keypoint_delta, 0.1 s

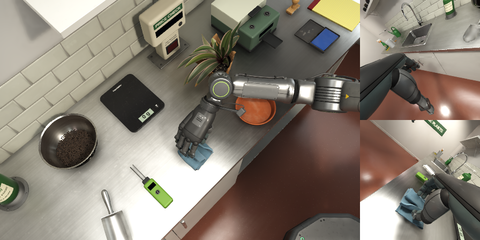R -23 1047 387, -11 98 -14, -62 -17 -76, 46, tips 18 24 148, 25 88 149, 5 88 150, -15 88 145, -32 91 130. L -79 884 -273, 0 100 0, 100 0 -2, 114, tips 18 13 147, 25 -124 148, 5 -124 149, -15 -125 145, -33 -123 122. Camera 2009, -7 90 42, 100 8 0

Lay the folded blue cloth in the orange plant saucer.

R498479509501499502507503509t500499500i500500500m500500500r500500500l500500500 L500500500500500500500500500
